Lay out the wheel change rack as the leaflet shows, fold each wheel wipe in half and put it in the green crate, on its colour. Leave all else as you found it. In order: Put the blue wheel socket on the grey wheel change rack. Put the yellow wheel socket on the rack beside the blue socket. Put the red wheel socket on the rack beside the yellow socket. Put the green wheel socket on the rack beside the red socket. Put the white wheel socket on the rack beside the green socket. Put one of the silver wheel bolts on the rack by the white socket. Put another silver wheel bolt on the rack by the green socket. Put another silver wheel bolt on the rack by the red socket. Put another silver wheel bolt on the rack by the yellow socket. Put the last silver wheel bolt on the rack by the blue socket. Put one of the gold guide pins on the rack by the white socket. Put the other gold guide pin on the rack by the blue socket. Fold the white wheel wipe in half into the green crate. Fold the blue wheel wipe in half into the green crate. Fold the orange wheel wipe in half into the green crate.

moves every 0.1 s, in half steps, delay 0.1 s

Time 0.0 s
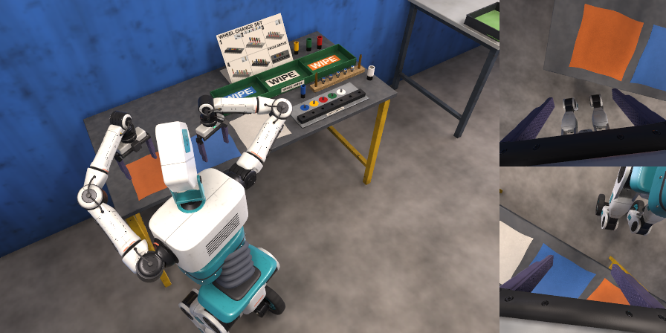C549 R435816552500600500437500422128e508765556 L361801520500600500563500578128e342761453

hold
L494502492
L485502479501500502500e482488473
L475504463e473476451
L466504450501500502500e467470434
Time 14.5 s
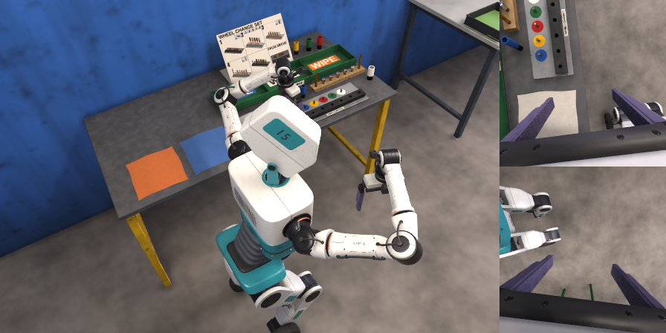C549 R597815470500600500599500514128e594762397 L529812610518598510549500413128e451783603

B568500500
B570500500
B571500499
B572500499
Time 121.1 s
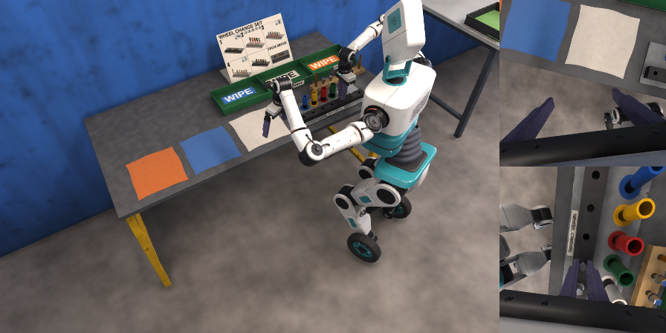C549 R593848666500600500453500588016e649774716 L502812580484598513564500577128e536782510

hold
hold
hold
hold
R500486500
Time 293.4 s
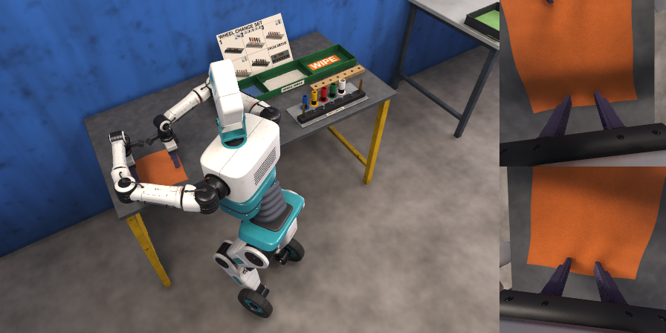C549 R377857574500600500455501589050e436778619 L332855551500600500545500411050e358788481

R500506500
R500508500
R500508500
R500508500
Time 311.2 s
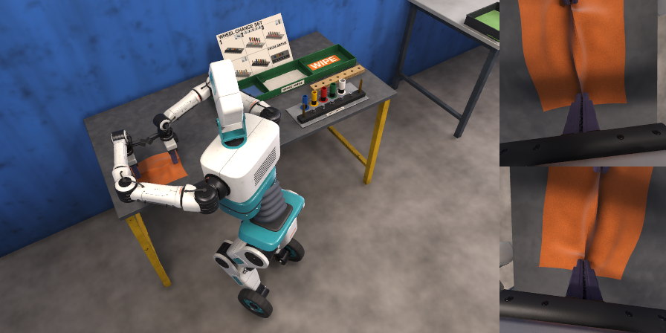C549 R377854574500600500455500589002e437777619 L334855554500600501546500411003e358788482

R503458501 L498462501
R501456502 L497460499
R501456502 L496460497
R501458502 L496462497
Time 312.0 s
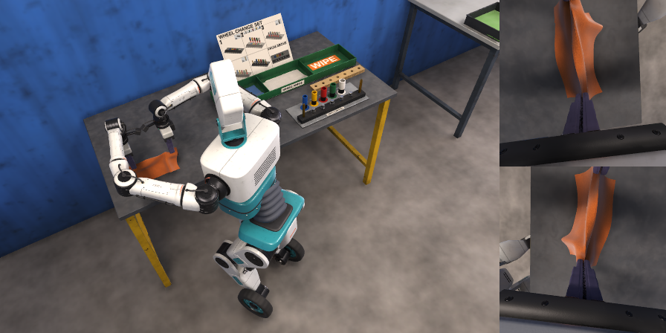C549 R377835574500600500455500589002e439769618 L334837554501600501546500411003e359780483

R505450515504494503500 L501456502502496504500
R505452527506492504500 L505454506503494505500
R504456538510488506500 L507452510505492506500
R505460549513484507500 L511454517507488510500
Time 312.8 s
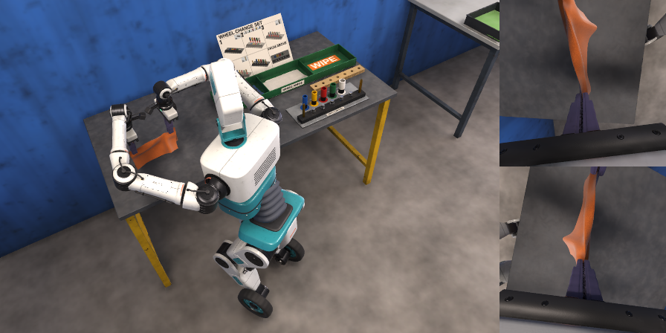C549 R378816590487598511439483578002e448760623 L340818561489599511558515420003e361771483

R505462563514480511500e543482523 L527460531513478513500
R504462561515480512500 L530460532513478513500
R503460559515482512500 L531458529514478515500
R503460559514482511500 L529458530514478515500
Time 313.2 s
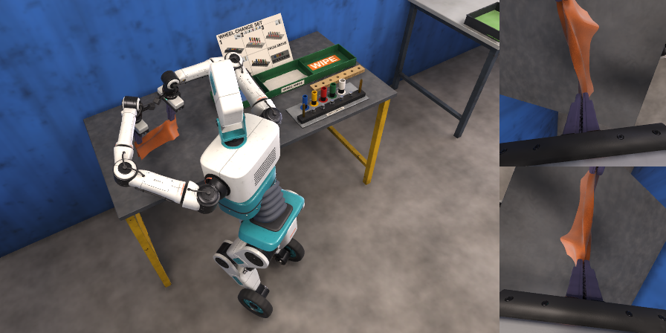C549 R379807603475595518431469565002e458757629 L347808568477596518568529433003e363766483

R502462557514480511500 L525460532515478512500
R502466553514482511500 L522464529513480512500
R500470545512486510500 L521468523510484511500
R499478534510490506500 L515476517509488509500
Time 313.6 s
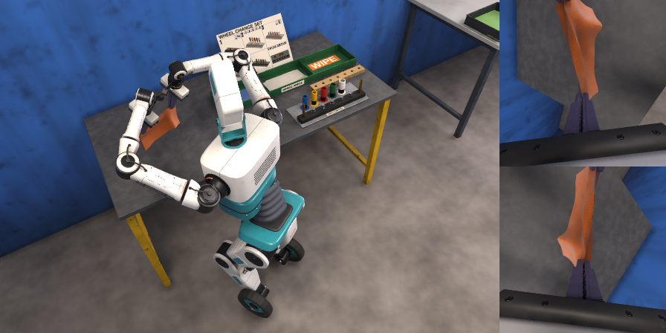C549 R380799615464590523426457552002e466757634 L352800575465591523574542448003e366760487

R501486524506494504500 L510484511507490505500
R501494515504496503500
hold
hold
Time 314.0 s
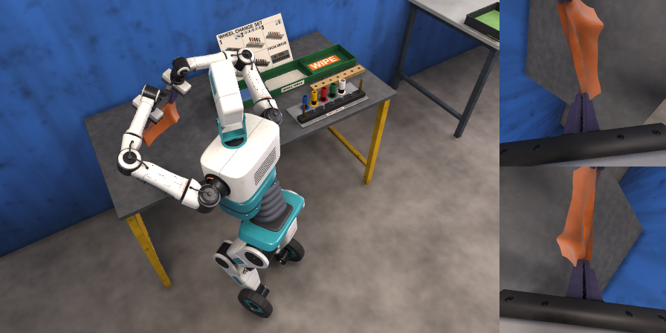C549 R380796619460588524425453546002e470757636 L355797577461588525575547453003e368757489

R501500502502502499500
hold
hold
hold
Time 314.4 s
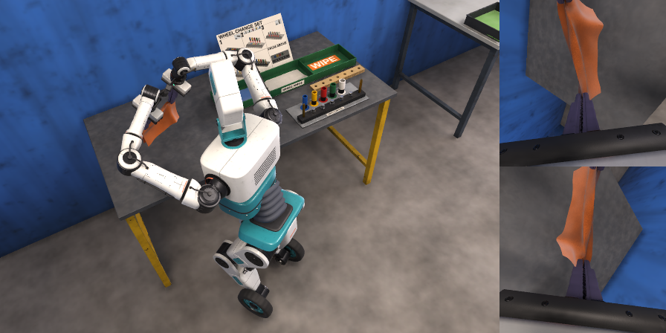C549 R380796619460588524425453546002e470757636 L355797577461588525575547453003e368757489

hold
hold
hold
hold
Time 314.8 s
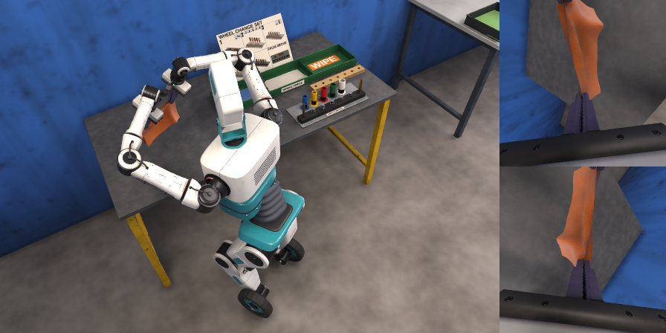C549 R380796619460588524425453546002e470757636 L355797577461588525575547453003e368757489

R499502503 L499502498
R498504501 L501502502
R497504499
L501502502
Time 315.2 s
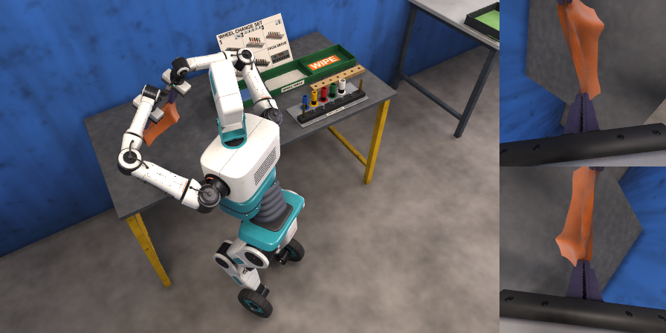C549 R379796619460588525425453546002e470757636 L355797577461588525575547453003e368757489

hold
hold
hold
hold
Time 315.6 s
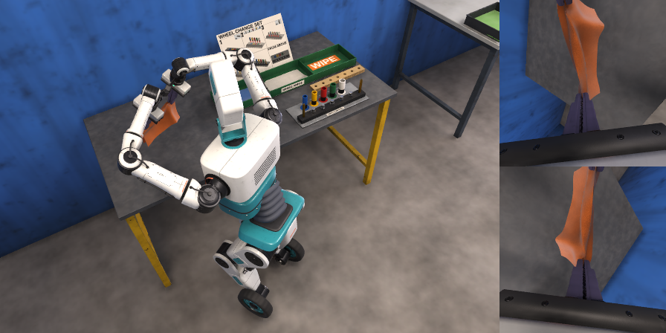C549 R379797619460588525425453546002e470757636 L355797578460588525575547453003e368757490

hold
hold
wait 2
B499500504
B498500512
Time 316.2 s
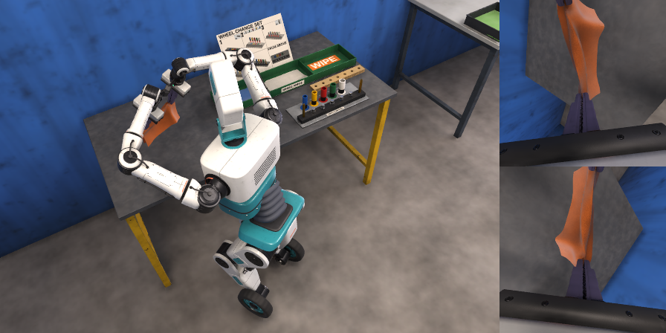C549 R379797619460588525425453546002e470757636 L355797578460588525575547453003e368757490

B497500522
R499500498 L499500498 B496500531
L498500496 B495500540
R499500498 L498500496501498502500 B494500548
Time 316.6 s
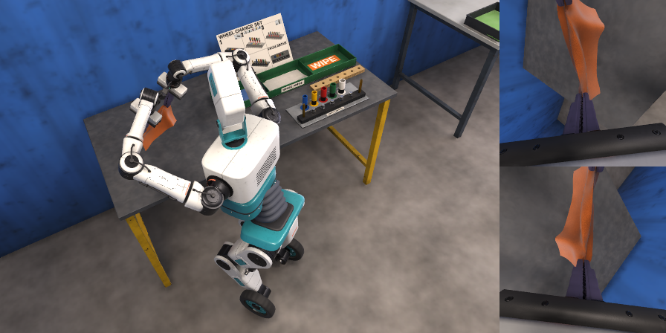C549 R374797612459588522422453542002e463757635 L352797569459588522578547458003e371757482

B493499554
R499498498 B491499561
B491500567
L501498497 B490500571
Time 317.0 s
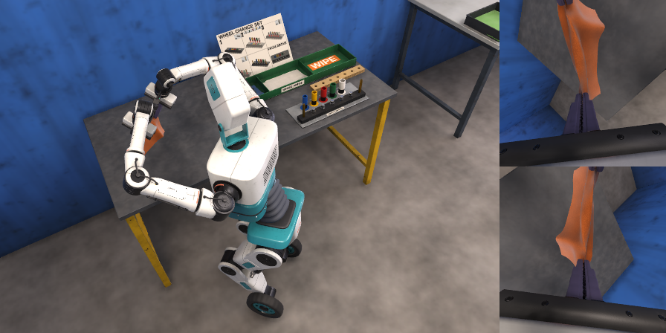C549 R362797592456588515416453528002e446757629 L348797546455588515584548472003e381757464

R499500498 B490499574
B489499577
B489499579
B490499580
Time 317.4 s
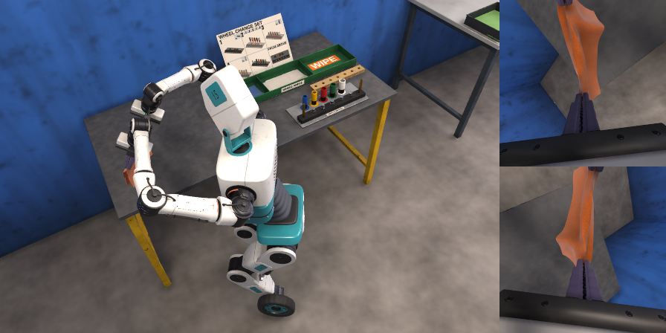C549 R351797561454588505412453508002e425757617 L348797514453588504588548492003e399757441

B490499579
B490499576
B490500573
B490500569
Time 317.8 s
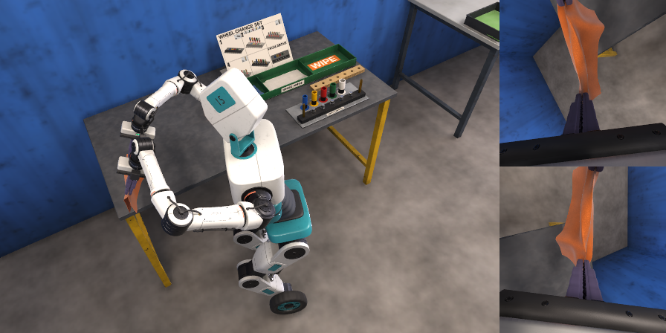C549 R348797528454588493413453487002e406757600 L356797481453588493587548514003e424757423

B491499564
B492499558
L499500503499500498500 B493500551
B494500544
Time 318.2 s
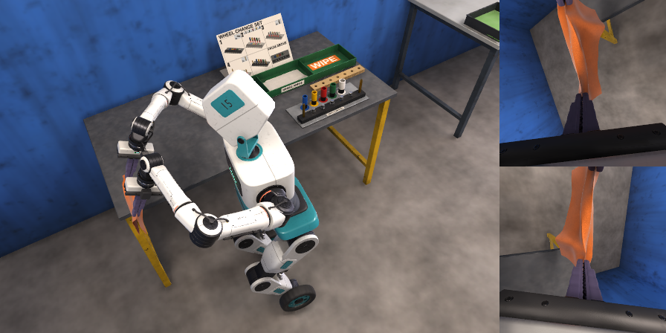C549 R352797500456588484417453469002e394757582 L369797456455588484582548531003e447757412

R501500502 B496500536
R499500503 B497500527
L498500501 B498500517
R499500503 L499500503 B498500508
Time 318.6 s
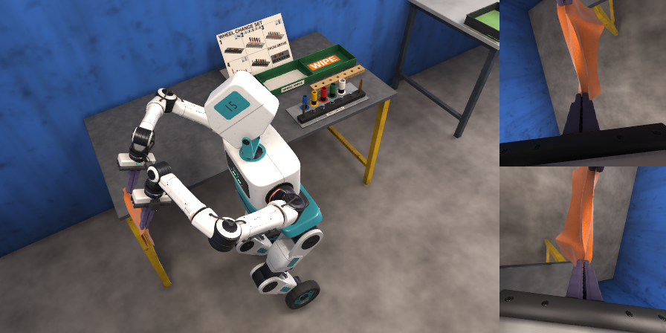C549 R356797485458588479421453460002e388757571 L378797443458588479579547540003e460757409

L499500503 B497500502
B493500499
B488500499
B481500500
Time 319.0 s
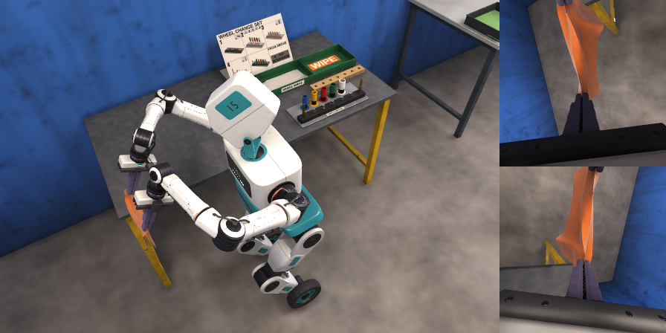C549 R358797484459588479422453459002e389757571 L380797442459588478578547541003e463757409

B475500501
B469500500
B464500500
B458500500
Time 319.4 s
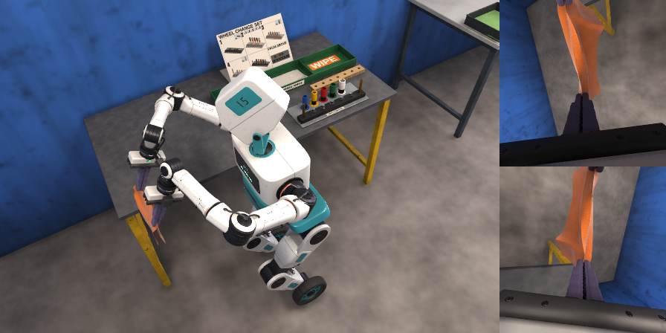C549 R367797489459588479422453459002e398757576 L390797447459588478578547541003e472757414

B454500500
B449500499
B445500499
B442500500
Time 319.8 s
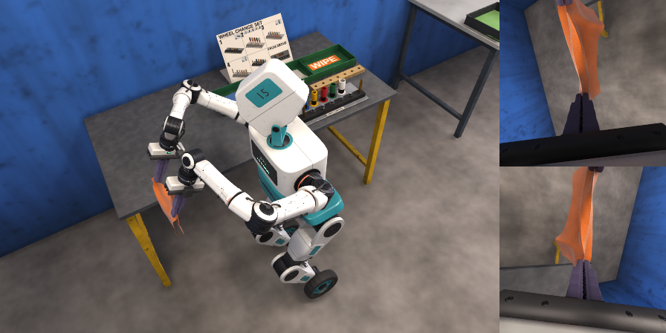C549 R385797499458588479422453459002e416757586 L408797457458588478578547541003e490757424

B439500500
B435500500
B433500500
B431500500
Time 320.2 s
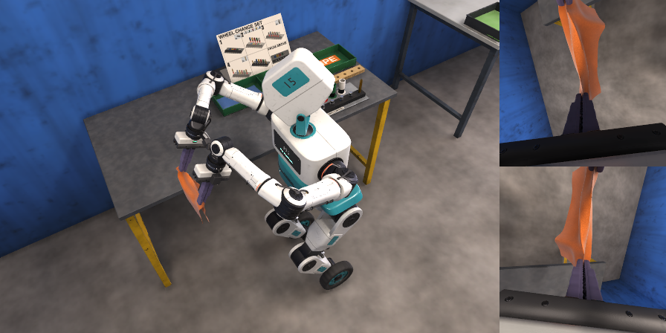C549 R409797512458588479422453459002e440757599 L432797470459588478578547541003e514757437

B430500499
B429500499
B428500500
B428500500
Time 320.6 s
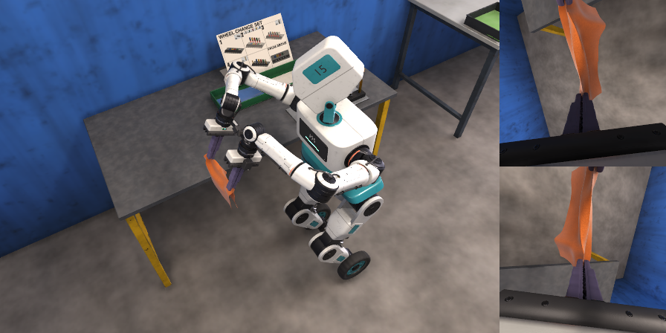C549 R437797527458588479422453459002e468757614 L459797485458588478578547541003e542757452

B429500500
B431500499
B433500499
B434500500
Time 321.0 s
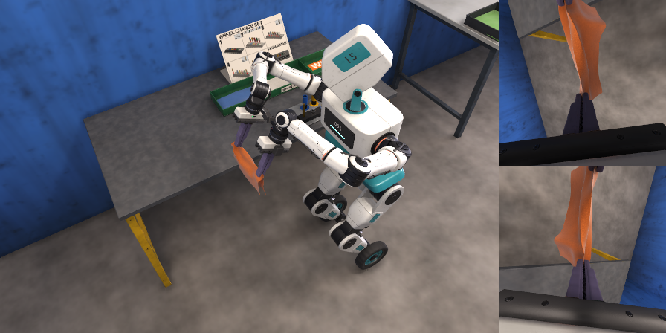C549 R465797542458588479422453459002e496757629 L487797500458588478578547541003e570757467

B437500500
B440500500
B444500500
B448500500
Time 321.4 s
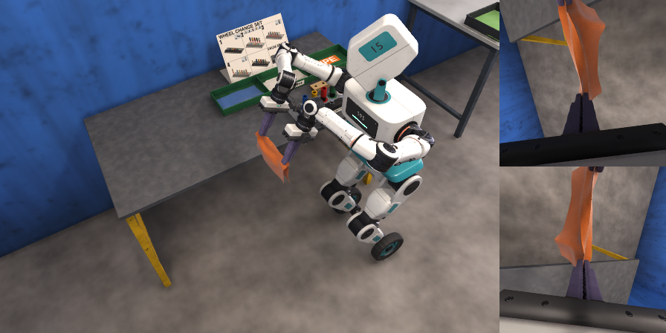C549 R490796555458588479422453459002e521757642 L512797514458588478578547541003e595757480

B453500499
B457500499
B462500500
B468500500
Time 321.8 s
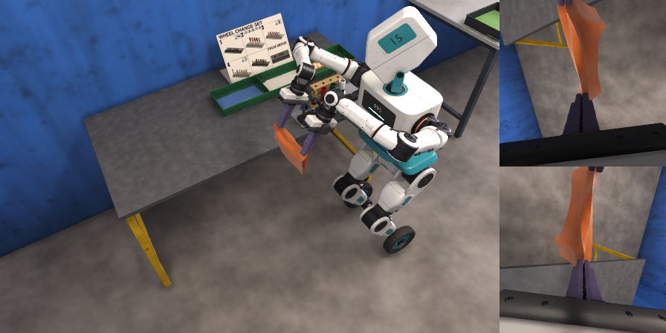C549 R509797566458588479421453460002e541757652 L531797524458588478578547540003e613757490

B474500500
B479500500
B485500500
B491500500
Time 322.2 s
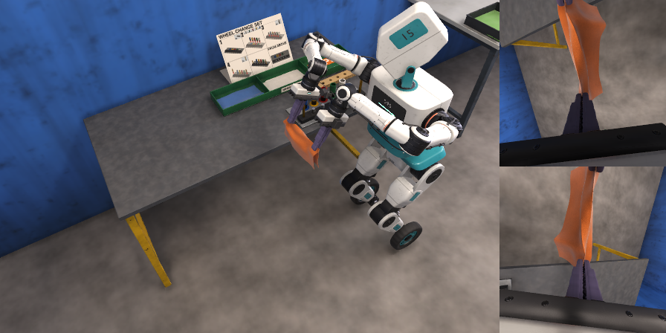C549 R520797571458588479421453460002e551757658 L542797530458588478578547540003e624757496

hold
B500500496
B501500490
B502500483
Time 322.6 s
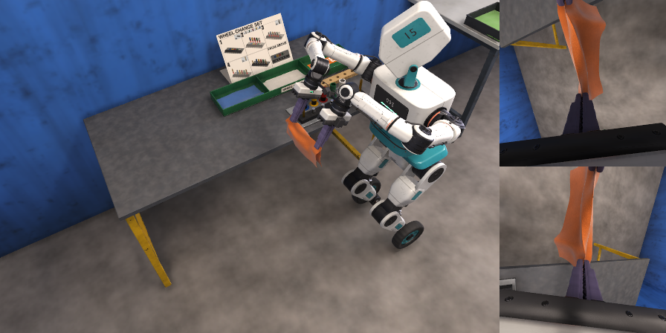C549 R522797573458588479421453460002e554757659 L544797531458588478579547540003e626757497

B502500477
R499500503 L498500501 B503500471
R499500503 B503500465
B504500458
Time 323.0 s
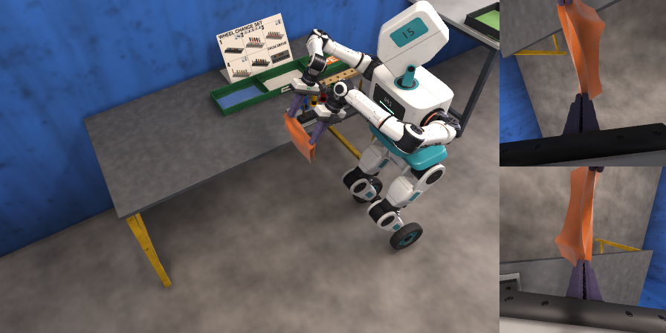C549 R519797582457588482419453465002e557757666 L538797539457588481581547535003e618757499

B505500453
L498500501 B506500448
B506499443
R499500503 L501500502500502500500 B506499438
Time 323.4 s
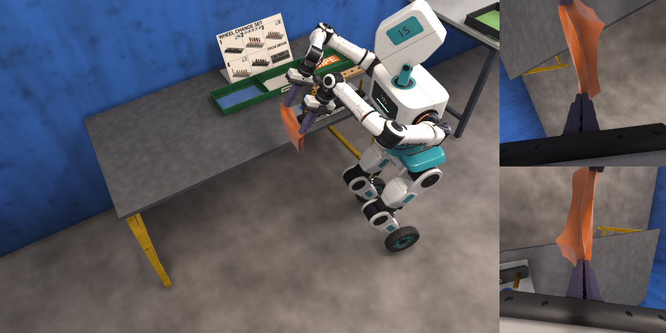C549 R515797602455588488415453477002e565757680 L528797556455588488585547523003e601757506

L501500502 B507500434
R501500502 B507500430
B508499427
R501500502500502500500 B508499424
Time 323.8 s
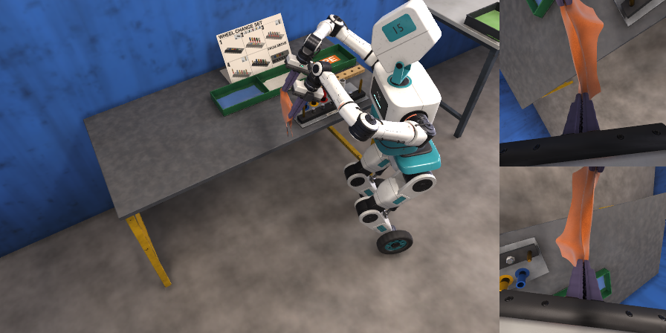C549 R516797630453588498412453495002e580757697 L519797583453588498588547504003e580757519

B508500422
B508500420
B509499418
L501500502 B509499417
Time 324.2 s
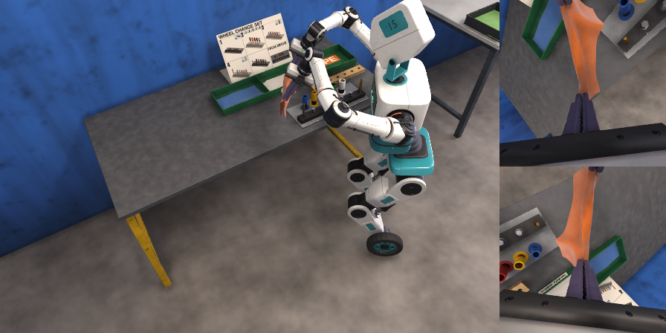C549 R523797663454588509413453517002e602757712 L515797616454588509587547483003e559757539

B509499417
B509499418
B508499419
B508500420
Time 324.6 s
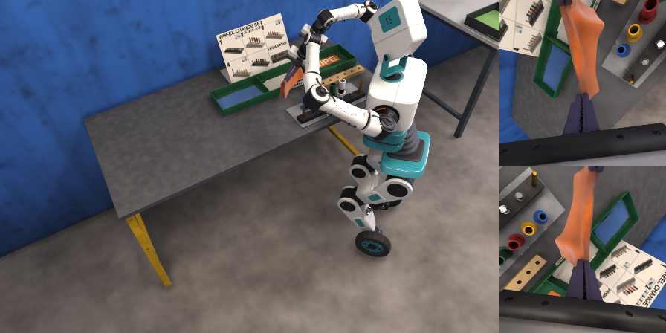C549 R540797695458588520421453538002e628757722 L520797652458588520580547462003e543757566

B508500421
B508500424
B508499427
B508499430
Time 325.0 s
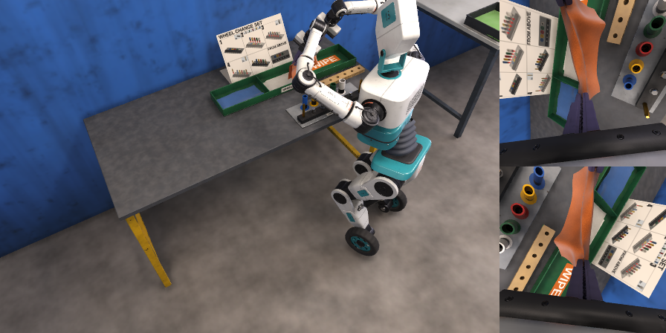C549 R563797720464588530432453557002e655757725 L533797683464588530568547443003e534757595

B507499433
L499500498 B506500437
B506500442
B506500447
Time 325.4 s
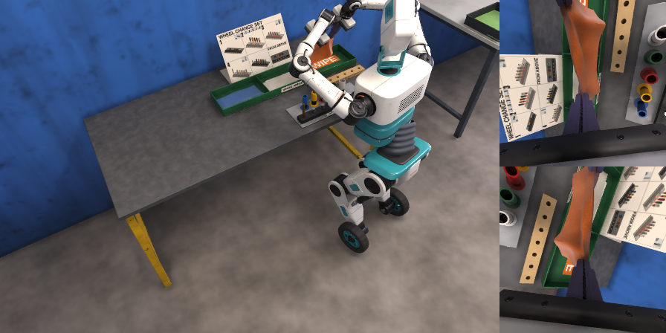C549 R587797737471588537446453570002e678757722 L550797707471588537554547430003e533757620

L497500499 B505500453
R500500500 B504500458
B504500464
B503500470
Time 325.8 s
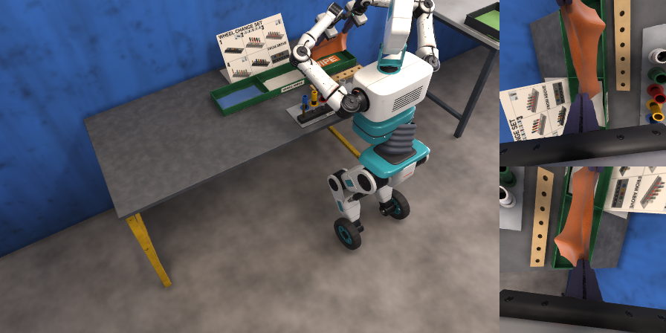C549 R606797746477588541457453577002e694757718 L565797722477588541543547423003e534757638

B503500476
R500500500 B502500482
R497500499 L497500499 B501500489
B500500495
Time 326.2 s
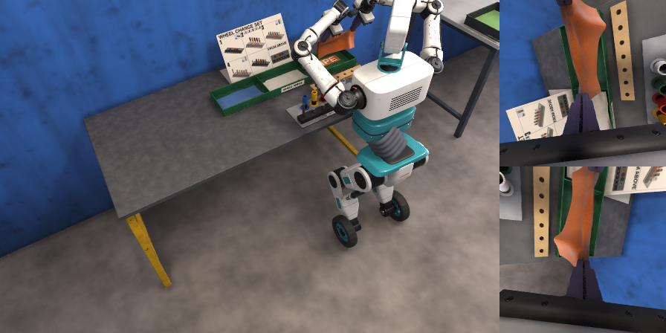C549 R616797749480588542463453580002e701757714 L573797728480588543537547420003e536757647

hold
hold
R500500500
hold
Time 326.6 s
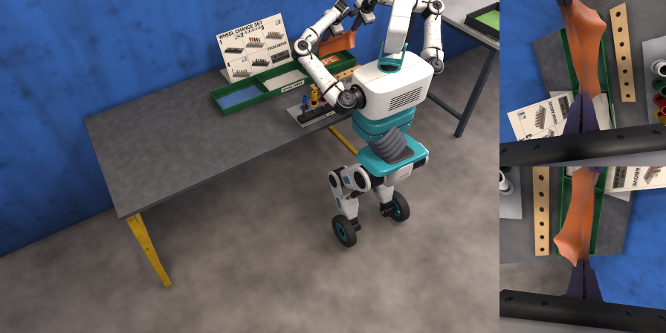C549 R617797749481588543463453580002e702757714 L574797729481588543537547420003e537757648

hold
hold
hold
hold
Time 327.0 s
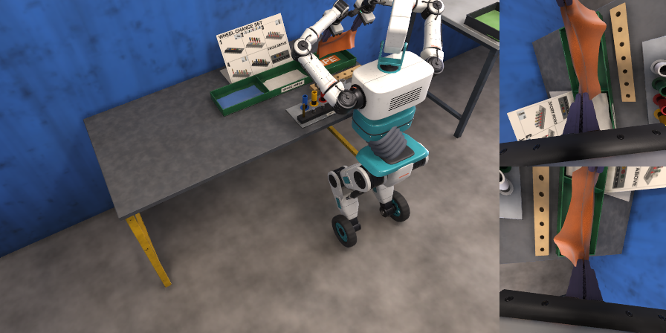C549 R617797749481588543463453580002e702757714 L574797729481588543537547420003e537757648

hold
hold
hold
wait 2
R494504510 L494504510
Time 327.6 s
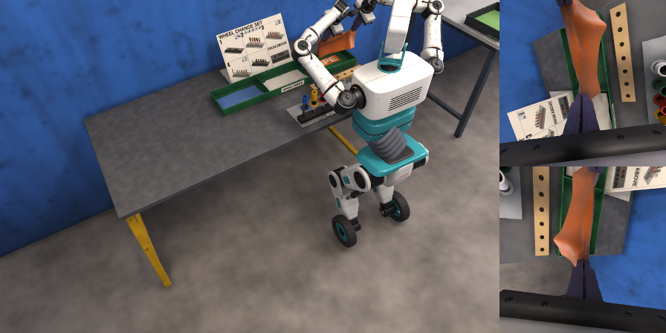C549 R617797749481588543463453580002e702757714 L574797729481588543537547420003e537757648

R489510522 L487508522
R481516534500498500500 L481514534500498500500
R477518543 L476518541
R471520548 L474520547500498500500
